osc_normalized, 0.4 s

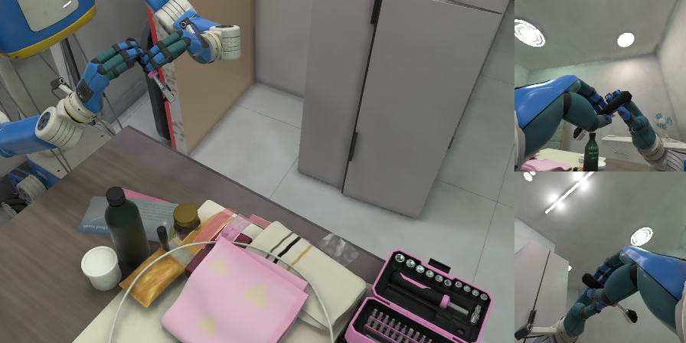R 553 -120 266, 30 94 16, 44 -28 85, 20, tips 15 27 124, 23 62 125, 4 62 125. L 583 -115 249, -32 -93 -17, -48 31 -82, 13, tips 15 -33 124, 21 -61 125, 5 -61 126. Base. Camera 1206 -658 837, -37 55 -75, 83 56 0

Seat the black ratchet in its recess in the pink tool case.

[0.001, 0.004, -0.003, 0.000, 0.000, 0.000, 0.00, -0.001, -0.073, 0.001, -0.007, 0.091, 0.001, 0.000, 0.092, 0.001, 0.000, 0.000, 0.000, 0.000, 0.000, 0.000, 1.00, 0.000, 0.000, 0.000, 0.000, 0.000, 0.000, 0.000, 0.000, 0.000, 0.000, 0.000, 0.000]
